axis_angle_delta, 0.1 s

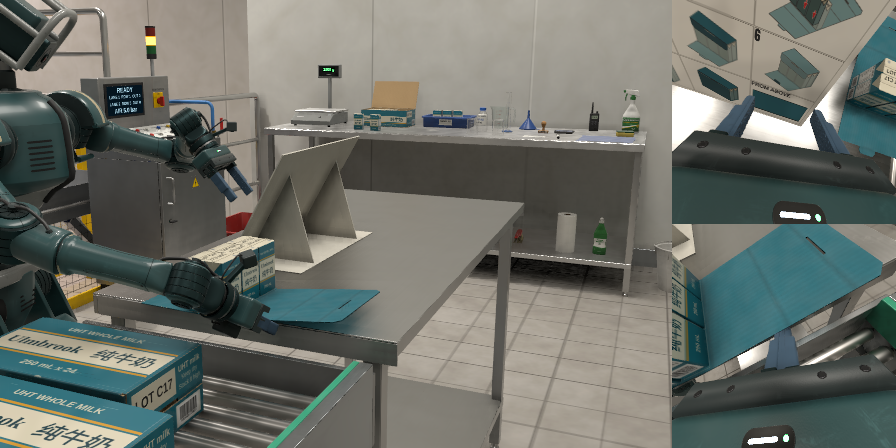R 663 -284 3, 46 68 -58, 83 -56 1, 0. L 488 169 158, 63 -11 -77, -17 -99 0, 78. Base. Camera 945 -1456 471, -13 96 -23, 99 14 0

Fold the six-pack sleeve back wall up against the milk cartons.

right position: 0.3 0.4 1.0; rotation: 0.37 -0.28 0.89 2.8; gripper: 0.1
left position: 0.0 0.0 0.0; rotation: -0.99 0.12 -0.04 0.1
base: 0.0 0.0 0.0
